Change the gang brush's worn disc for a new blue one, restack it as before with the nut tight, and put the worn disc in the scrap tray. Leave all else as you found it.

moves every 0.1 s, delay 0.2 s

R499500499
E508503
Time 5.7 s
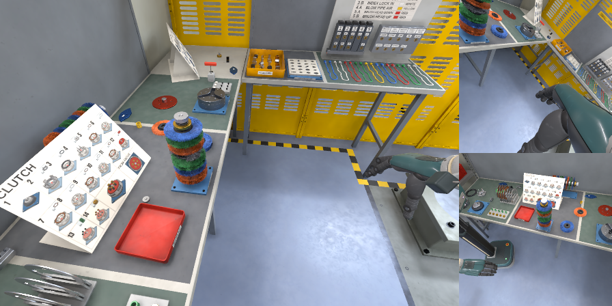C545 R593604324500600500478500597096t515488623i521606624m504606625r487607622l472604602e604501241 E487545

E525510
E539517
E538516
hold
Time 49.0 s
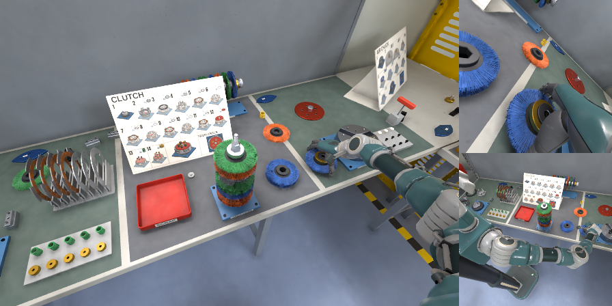C549 R592669387502600505463496593096t516478618i521619617m504616620r487612619l472609599e600590287 E497549

Rt502494496i500504496m500505496r500507495l500506495
Rt503493494i500506495m500506495r500507494l500507494
Rt497494495i500503498r500508494
Rt497498498r500506496l499504496
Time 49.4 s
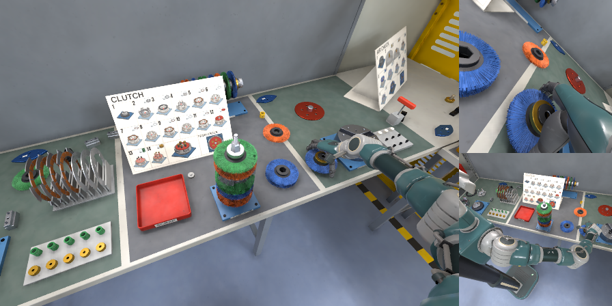C549 R592669387502600505463496593096t518471614i521623613m504621616r487618614l472616593e600590287 E497549

Rt498501500
Rt500501501
R500499498l500501499
hold
hold
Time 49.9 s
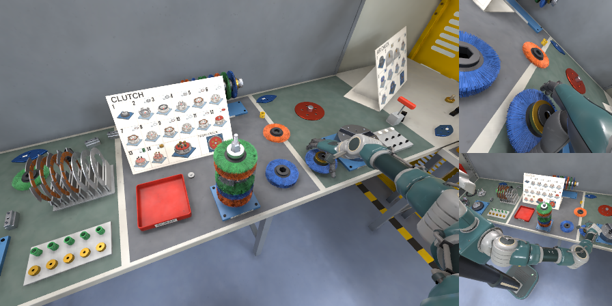C549 R592669387502600505463497593096t515470612i521623613m504623614r487624610l471619590e600590287 E497549

hold
R498492499
R499484499
R500472498
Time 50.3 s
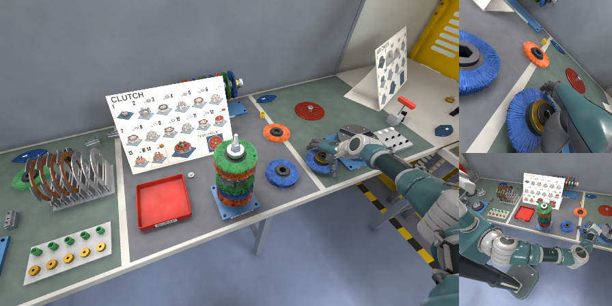C549 R592669386502600505463497593096t515470613i521623613m504623614r487624610l471620589e600590286 E497549

R499462498
R499448498
R498438499e516470493
R498432499
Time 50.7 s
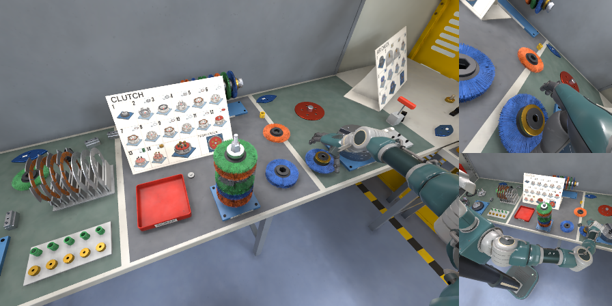C549 R592655387502600505463496593096t515470613i521623613m504623614r487624610l471620589e606582283 E497549

R496431498
R491431495
R485432493
R477436490500501499500
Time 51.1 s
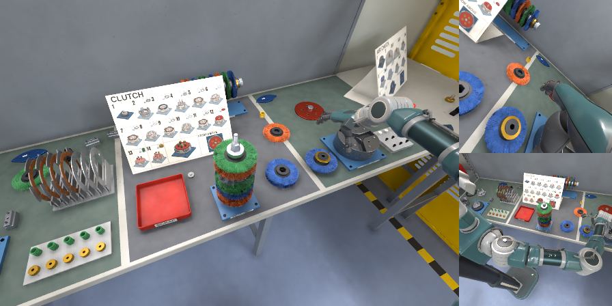C549 R591630386502600505463496593096t515470613i521623613m504623614r487624610l471620589e611572281 E497549

R468440486e503479500
R460447482
R452455478
R445466476
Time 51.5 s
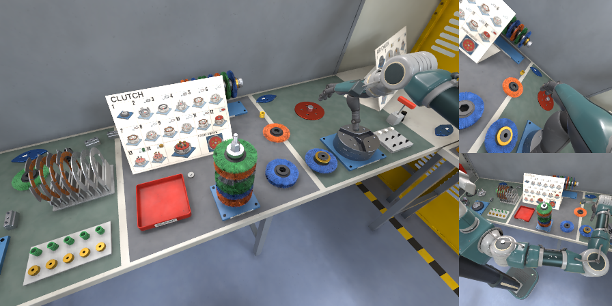C549 R580599381503600505464496593096t515470613i521623613m504623614r487624610l471620589e614561279 E497549

R441474474
R438483473
R437490472e490495515
R436495471
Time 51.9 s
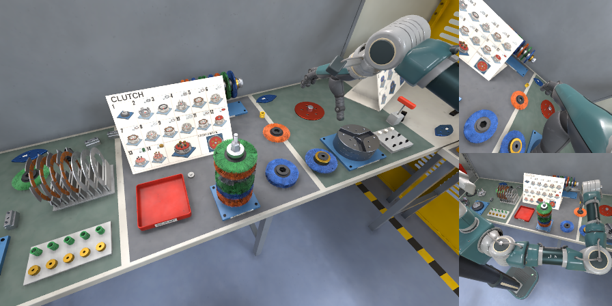C549 R557586371503600505463497593096t515470613i521623613m504623614r487624610l471620589e612559283 E497549

R436498471
R436499471500500501500
R437500472e474496528
R443501474e472496528
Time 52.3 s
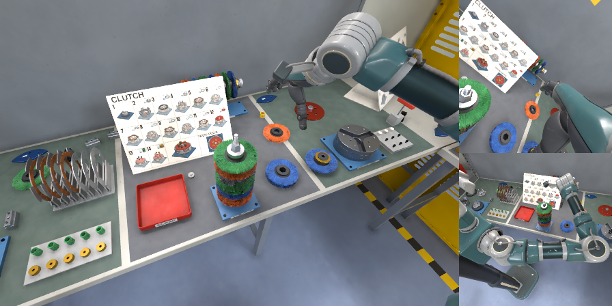C549 R529584359503600504463497593096t515470613i521623613m504623614r487624610l471620589e604558293 E497549

R452503478e473499524
R469510485500500500500
R485514492
R495510496
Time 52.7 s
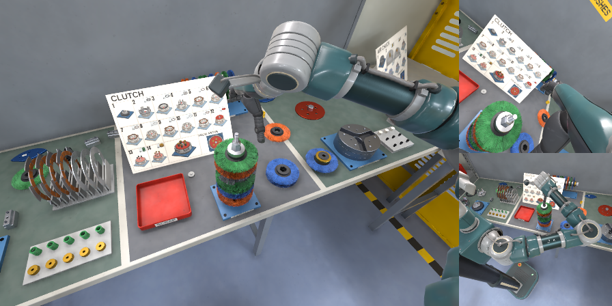C549 R507585349502600504463497593096t515470613i521623613m504623614r487624610l471620589e593556303 E497549

R498504498
hold
hold
hold
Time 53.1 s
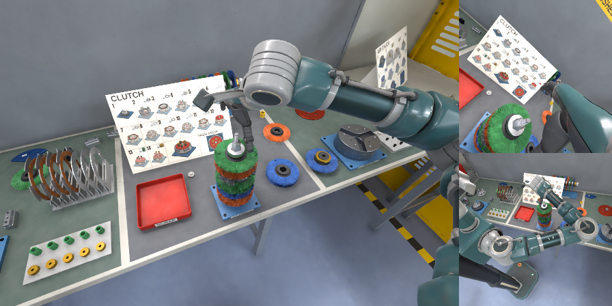C549 R505589348502600504464497593096t515470613i521623613m504623614r487624610l471620589e592557304 E497549

hold
hold
R499500500
hold
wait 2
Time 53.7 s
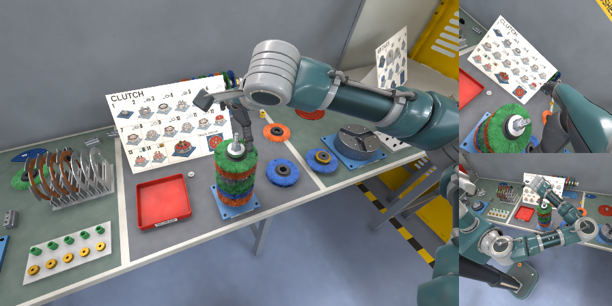C549 R505589348502600504463497593096t515470613i521623613m504623614r487624610l471620589e592558304 E497549

R498509497
R498520497
R498530498501500500500
R498536498
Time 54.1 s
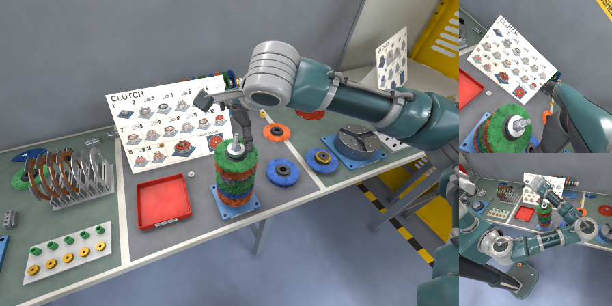C549 R505591348502600504463497593096t515470613i521623613m504623614r487624610l471620589e592560303 E497549

R499539498
R499537498
R499530498e502512496
R499521498
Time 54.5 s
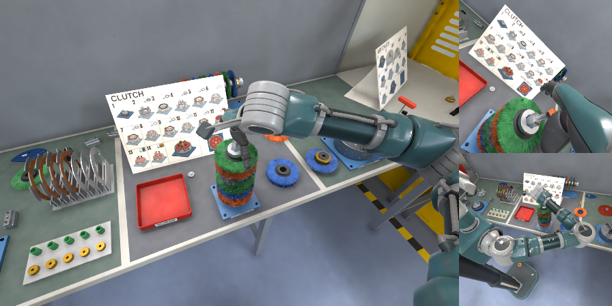C549 R505607348503600505463496593096t515470613i521623613m504623614r487624610l471620589e593568302 E497549

R499511499
hold
hold
Rt500503502i500496503m500498502r500497502l501497503
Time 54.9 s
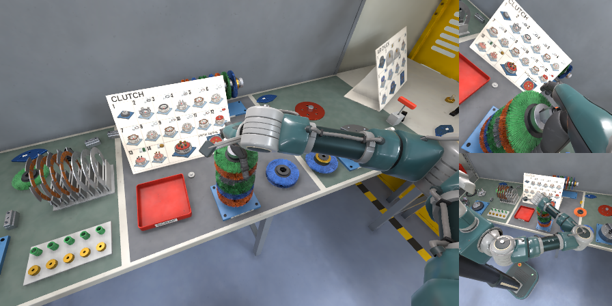C549 R505615348502600505464496593096t515470613i521623613m504623614r487624610l471620589e593571301 E497549

Rt500507505i500491507m500493506r500492506l501492507
Rt500512507i500487508m500489508r500488508l501489510
Ri500486508m500488508r500488508l500489508
Rt500500501i500496502m500488506r500489505l500492506
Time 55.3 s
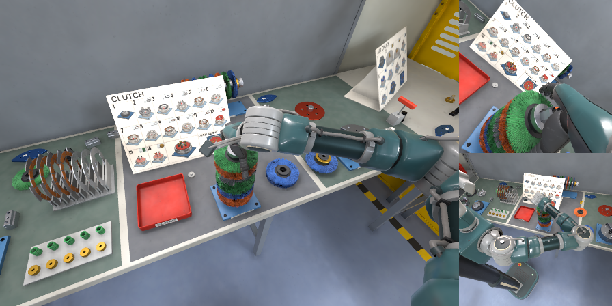C549 R505615348502600505463496593096t515476617i521616619m504617620r487616616l472612596e593571301 E497549

Rt500500499i500494502m500501498r500497502l500498501
Rt500507502i500492502m500502497
Rt500513504i500490503m500500498
Rt500511504m500497500r500498500
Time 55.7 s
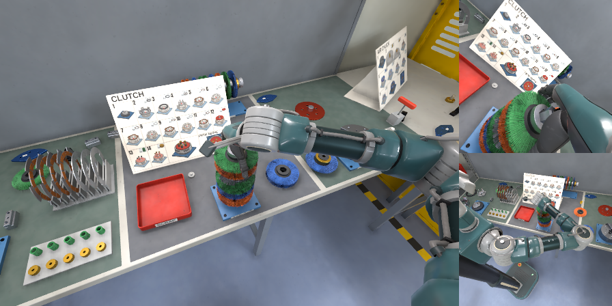C549 R505615348502600506463496593096t515476617i521614620m504614621r487610620l472604602e593571301 E497549

Rt500511504i499486506m500493503r500495501l499500500
Rt499510503i499485506m500492503
Rr501497501
Rm501494502
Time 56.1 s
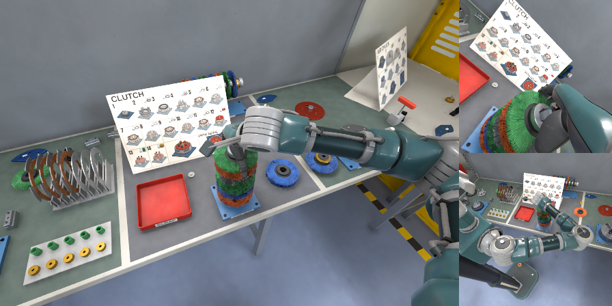C549 R505615348502600505463496593096t516480619i521615620m503614621r487610620l472601604e593570301 E497549

R499501497
R499496497
R499487497t498509502m501493501
R499473498
R499460498
R499452498
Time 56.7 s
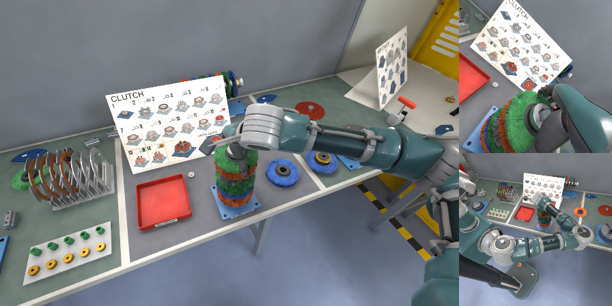C549 R505611347503600504464497593096t516481619i521615620m504614621r487610620l472601604e593568301 E497549

R501450500t497508502i499484506r501495501e499474503
R512455505e508477496
R526464511e516484488
R545479519m500493502r501497501e525493478
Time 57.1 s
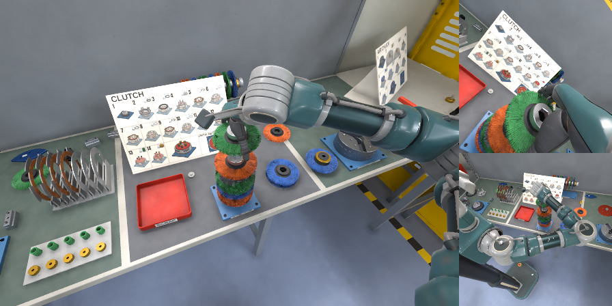C549 R506592348502600505463496593096t516480619i521615620m504614621r488610620l472602604e594559302 E497549

R557492525e532499470
R563500527499500500500e531502468
R563500527
R562500527
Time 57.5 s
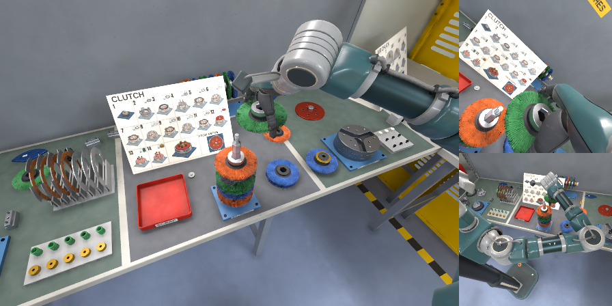C549 R526584357502600505463496593096t516480619i521615620m504614622r488610620l472602604e606557291 E497549

R561503526
R561508526
R561516526500500499500t497507502r501496501
R558524525
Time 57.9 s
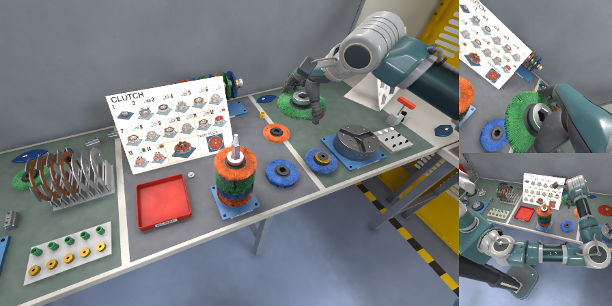C549 R554586370502600505463496593096t516480619i521615620m504614622r488610620l472602604e613559282 E497549

R553533522e503509494
R546544518e501511497
R538552515e498514501
R528559512e495518504
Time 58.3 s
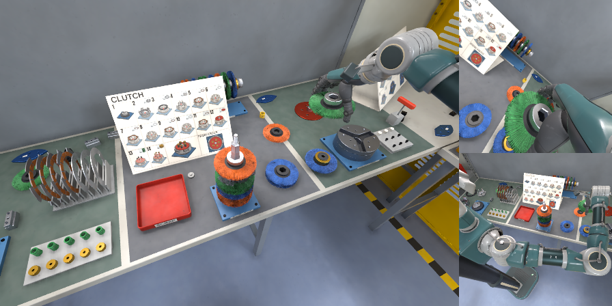C549 R579598381502600505463497593096t515480619i521614620m504614622r488609620l472602603e614563279 E497549

R519564508501499500500e493522506
R511568504e491525507
R504568501e489526509
R499562499500500500500
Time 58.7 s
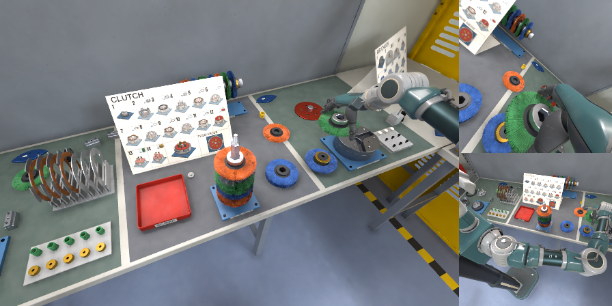C549 R591625386502600505463496593096t515480619i521614620m504614622r488609620l472602603e611571281 E497549

R497553498
R497540498
R497526498
R498512498
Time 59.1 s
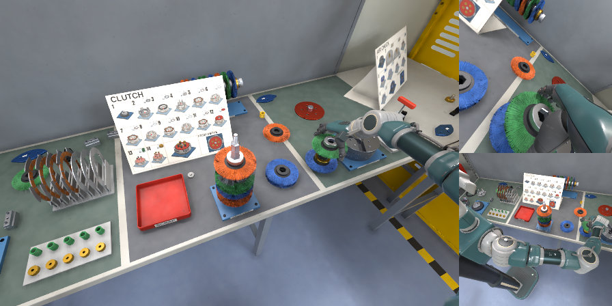C549 R592650386502600504463497593096t515480619i521614620m504613622r488609620l472602603e606581284 E497549

Ri499486505r500496502
hold
Rr500495502
Rr501493502
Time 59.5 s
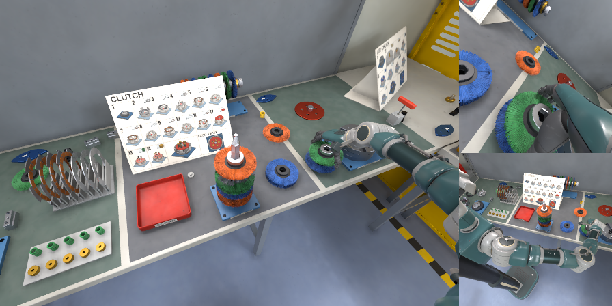C549 R592655387502600505463496593096t515480619i521614620m504613622r488609620l472602603e605583284 E497549

hold
R498498499
R498497498
hold
hold
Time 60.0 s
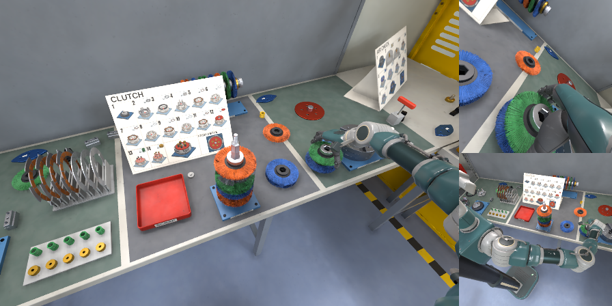C549 R592655387502600505463496593096t515479619i521614620m504613622r487609621l472602603e605583284 E497549

hold
R498504500
R497509501
R497510501
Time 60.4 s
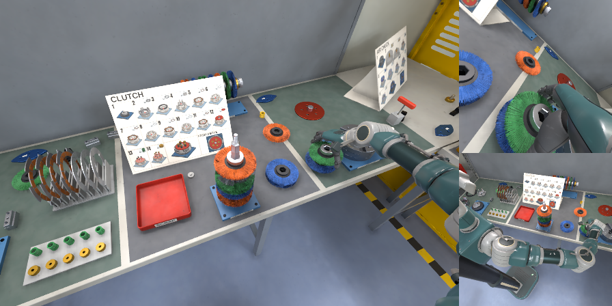C549 R592656387502600505463496593096t515479619i521614620m504613622r487609621l472602603e605583285 E497549

R498506500
R499503498
R499503498
hold
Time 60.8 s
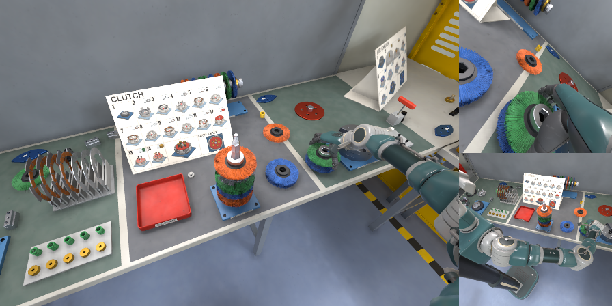C549 R592659388502600505463496593096t515479618i521614620m504613622r487609621l472602603e604585286 E497549

hold
Rt497507502m500494501
Rt501505502i500489504m500496501r501495501
Rt499502501i500497502m500499501r500499500l500501500
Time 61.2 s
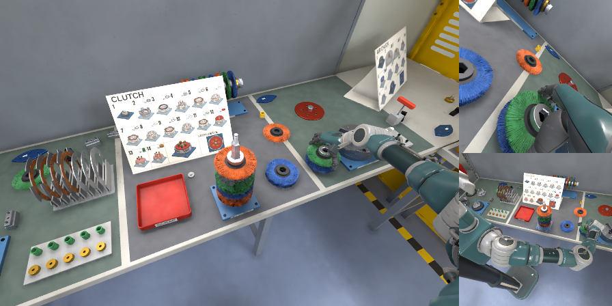C549 R592659388502600506463496593096t515479618i521614620m504613622r487609621l472602603e603585286 E497549

Rt499500500i500501500m500501500r500501500
R499502497t499500499i500501499m500501499r500502499
R499501498t499499499i500501499m500502498r500502499l500502499
Rt497498499i500504498m500503498r500502498
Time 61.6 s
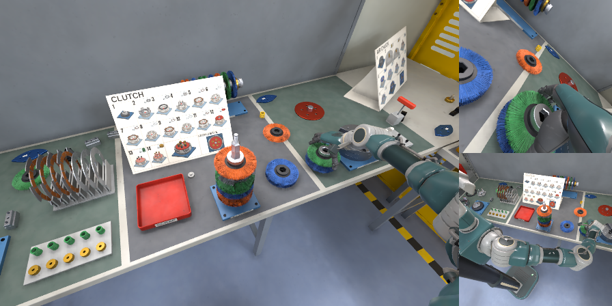C549 R592659388502600505463496593096t515477618i521617619m504614622r487610620l472603603e603585286 E497549

Rt501495497i500506495m500505496r500507496l500506496
Rt500490493i500511490m500508494r500510493l500511491
R498499498t499493494i499505492l499514488
Rt500499498i500503495r500507494
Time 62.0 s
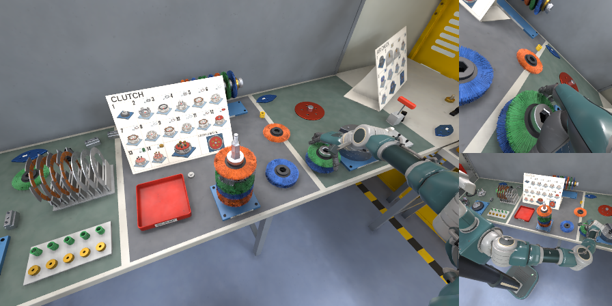C549 R592659388502600505463496593096t515473615i521620617m504619618r487615617l472607600e603585286 E497549

R499497498i500499500
R499492498
R499485498t500501501
R499475499
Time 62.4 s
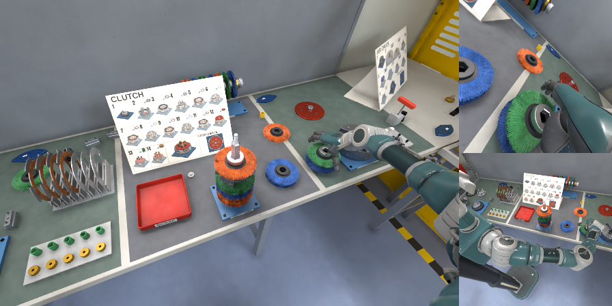C549 R592658387502600505463496593096t515469612i521624612m504624614r487624610l471617592e604585285 E497549

R499465499
R499453499499500501500e509480497
R499443499499501502500e510475497
R496437498499501503500e509476497
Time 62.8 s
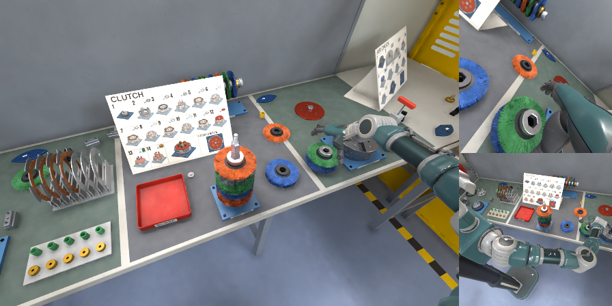C549 R592644387502600505463496593096t515470613i521623612m504624614r487624610l471617592e608578283 E497549

R492435496498501503500e507478497
R487435493498501504500e506479498
R481438490498501505500
R473442487498501505500
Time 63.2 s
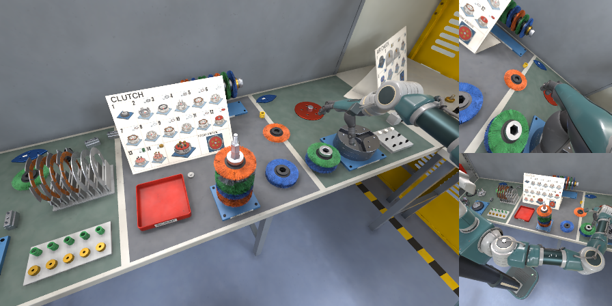C549 R588616386497600503465496594096t515470613i521623612m504624614r487624610l471617592e612567281 E497549

R464447484497501505500
R457455480497502506500
R451463478497502506500
R447473475497501506500e500491501
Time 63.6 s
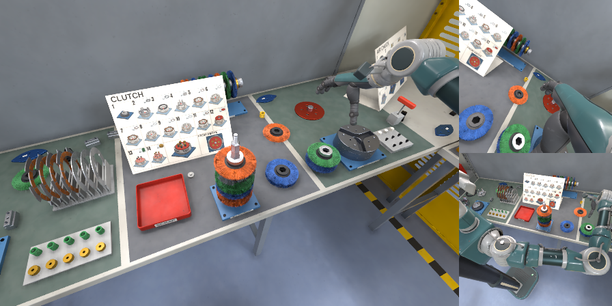C549 R574594379488599499467497594096t515470613i521623612m504624614r487624610l471617592e613561280 E497549

R443481474497501507500
R442488473497502507500
R441493473498502506500
R440497473498501506500
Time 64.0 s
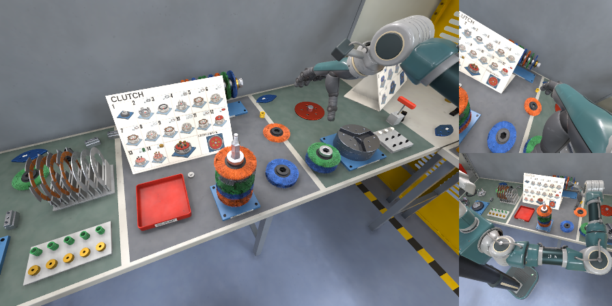C549 R550585368479598495469498595096t515470613i521623612m504624614r487624610l471617592e613559282 E497549

R439499472497501506500
R440500472497501506500e488500516
R442500473498501506500e488499516
R448502475498501506500
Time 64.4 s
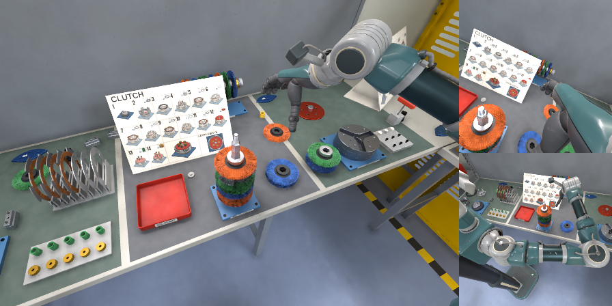C549 R524584357471595492471499596096t515470613i521623612m504624614r487624610l471617592e609560288 E497549

R456504479498501505500
R472510486
R487514493
R496510497
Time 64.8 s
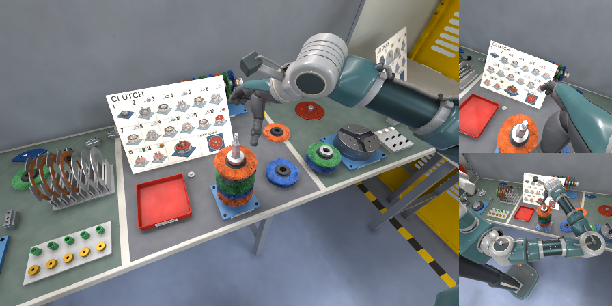C549 R506586348465593490473500596096t515470613i521623612m504624614r487624610l471617592e603561294 E497549

hold
hold
hold
R498509499500500501500
R498519499
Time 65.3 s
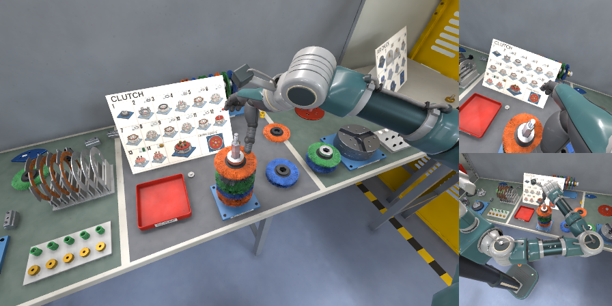C549 R505589348465593490473500596096t515470613i521623612m504624614r487624610l471617592e603562294 E497549

R499529498
R499535499
R499540498
R499540498e501514495
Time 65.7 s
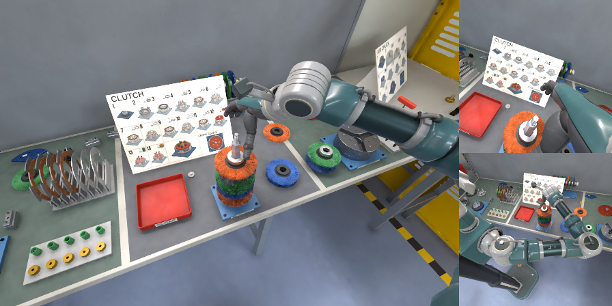C549 R505598348464593490473500596096t515470613i521623612m504624614r487624610l471617592e603567293 E497549

R499539498
R499536499
R498529498
R498520499
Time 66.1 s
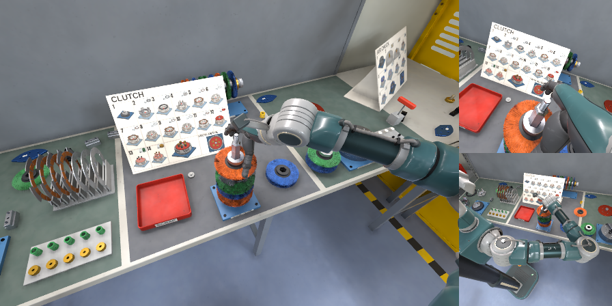C549 R505616348464593490473500596096t515470613i521623612m504624614r487624610l471617592e603574291 E497549

R499510499500500500500
R499503498
hold
Rt500503502i500498502m500496503r500498502l500496503
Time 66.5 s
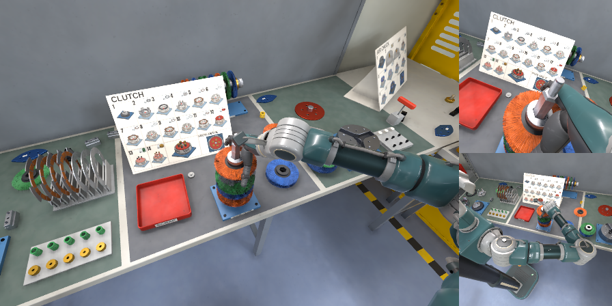C549 R505623348464593490473500596096t515470613i521623612m504624614r487624610l471617592e603577291 E497549

Rt500507505i500492506m500491506r500493506l500491507
Rt500512507i500488508m500487508r500489508l500489509
Ri500488508m500487508r500488508l500492505
Rt500501501i500499500m500495502r500494504l500499500
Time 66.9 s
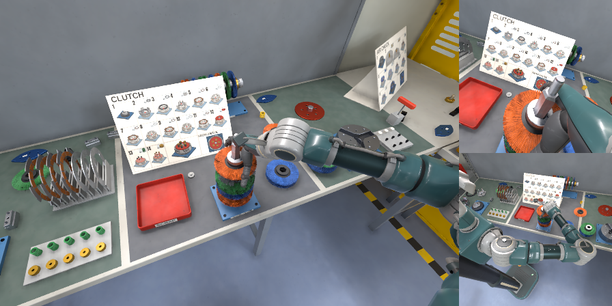C549 R505623348464593489473500596096t515474616i521619616m504618619r487620614l472608599e603577290 E497549

Rt500500499i499496501m500502498l500504497
Rt501507502i499493502m501502497
Rt501511504i499492503m501499499
Rm500497500r500499500
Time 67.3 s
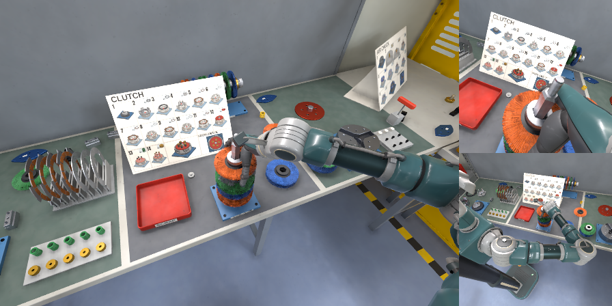C549 R505623348464593490473500596096t515476617i521617618m504613621r487612619l472607600e603577290 E497549

Rt500511503i500488505m500494502r501495502l500497502
Rm500494503
Ri500486506m500493503l500497502
Rt499510503i499486506r500495501
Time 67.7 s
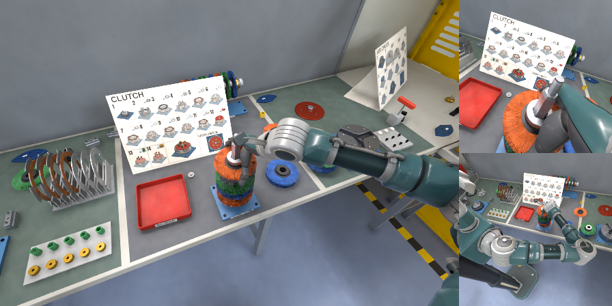C549 R505623348464593490473500596096t515481619i521616618m504612621r487610620l472606600e603577290 E497549

R498500498
R498494498
R498487498r501499501
R498475498
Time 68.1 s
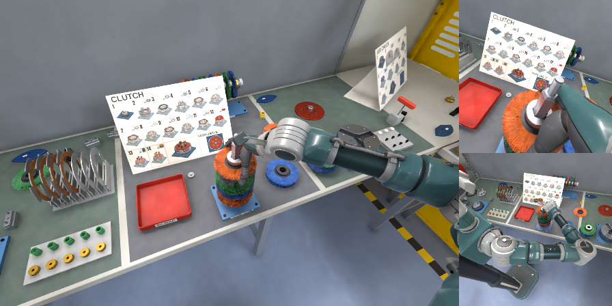C549 R505623348464593490473500596096t515481619i521617618m503612622r487609620l472604602e603577290 E497549

R498464499
R498455499t498509502m502493501r501494502e502479504
R498450499e501476505
R498448500e500478505
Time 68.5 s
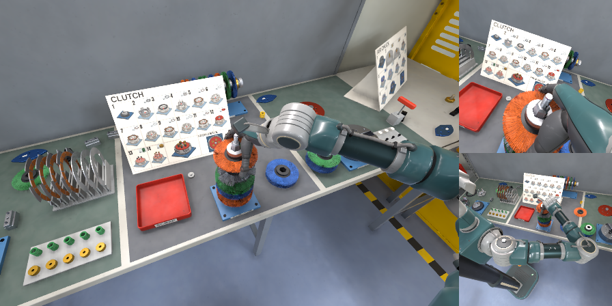C549 R505612347464593489473500596096t515482619i521617618m503612622r487611620l472604602e603573291 E497549

R501449501e500479504
R514457506
R529466512500501500500
R545480518500502500500
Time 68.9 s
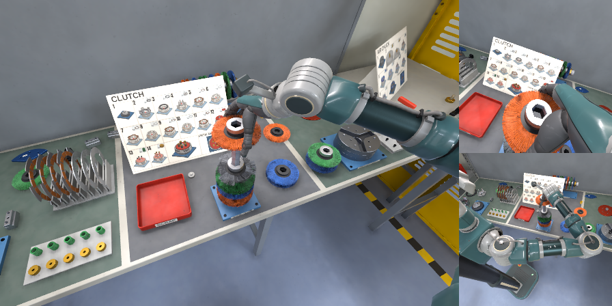C549 R507589349464593490472500596096t516481619i521617618m504612622r487610620l472604602e604562293 E497549

R555493523t497508502m501494502
R559500525500501500500
R559500526500502500500
R559500526e510498485
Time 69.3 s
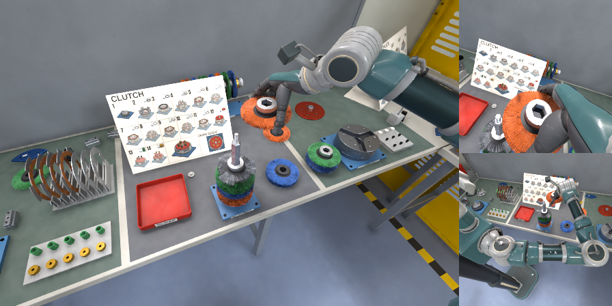C549 R529584359463593490474500597096t515481619i521617619m504612622r487609620l472604602e611560284 E497549

R559502525500502499500e507498489
R559506525e504502493
R558513524500501499500e501504498
R556520523500502500500e499507501
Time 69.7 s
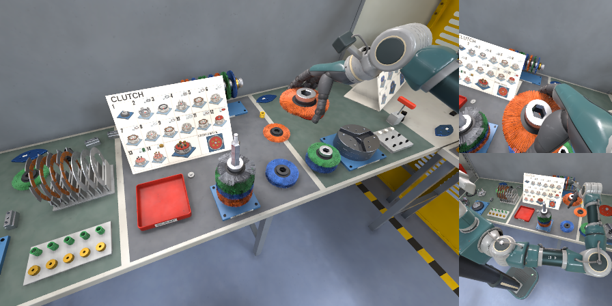C549 R556586371463593491477500597096t515481619i521617619m504612622r487609620l472604602e614561279 E497549

R552528522500502500500t496508501e496509506
R546537519e494511508
R539546516500502499500
R531553513
